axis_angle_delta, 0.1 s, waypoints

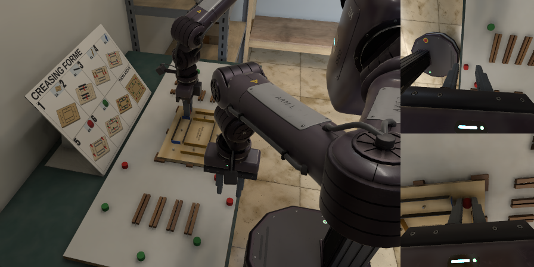R 528 -93 43, 0 0 -100, -1 -100 0, 17. L 334 278 137, 0 0 -100, 100 0 0, 32. Base. Camera 295 738 733, 16 -72 -68, -98 -22 0

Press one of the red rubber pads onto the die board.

right position: -0.1 0.0 -0.4; rotation: -0.27 0.79 -0.55 0.3; gripper: 0.8
left position: 0.0 0.0 0.0; rotation: -0.42 -0.73 0.55 0.4
base: 0.0 0.0 0.0
